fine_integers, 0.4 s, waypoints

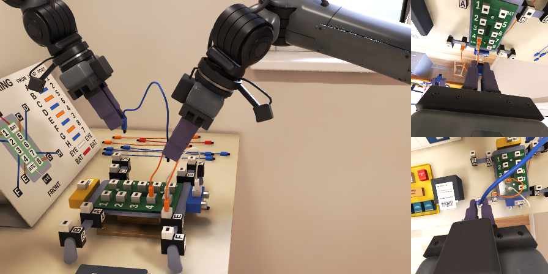R 306 123 239, -1 50 -87, 100 2 0, 13. L 421 259 240, 1 -50 -86, 100 2 0, 13. Base. Camera -273 1 504, 92 11 -38, 12 -99 0
30611,12263,23875,-19004,-19480,-5096,1295,42128,25852,23984,19013,19423,-5173,1293,0,0,0

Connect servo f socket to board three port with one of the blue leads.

29437,12681,16341,-19362,-19558,-4856,0,41488,24275,16005,19133,19336,-5154,0,-60,5,1
